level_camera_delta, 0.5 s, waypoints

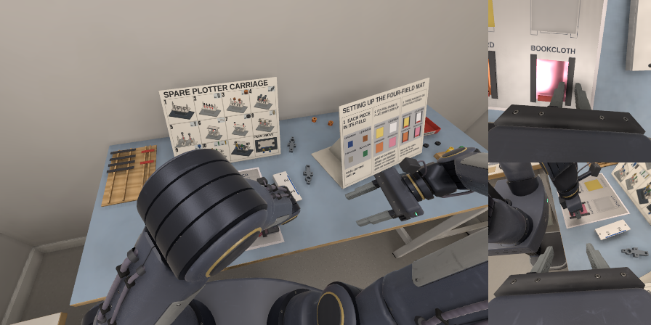R 287 495 261, -73 68 -5, -5 1 100, 65. L 57 646 290, -11 96 24, 97 6 22, 20. Base. Head -3 50. Camera 665, 0 77 64, 100 0 0

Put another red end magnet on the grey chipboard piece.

R500500500500500500500 L479473510 B500500500
